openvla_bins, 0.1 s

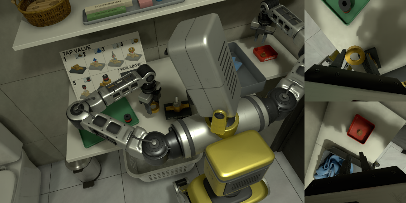R 561 -322 1199, 18 50 85, 82 40 -42, 26. L 4 24 1060, 14 63 76, 52 -70 49, 55. Base. Camera 931, -14 -64 -76

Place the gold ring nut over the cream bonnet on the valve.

128 128 128 128 128 128 60 141 118 125 127 122 121 104 128 128 128
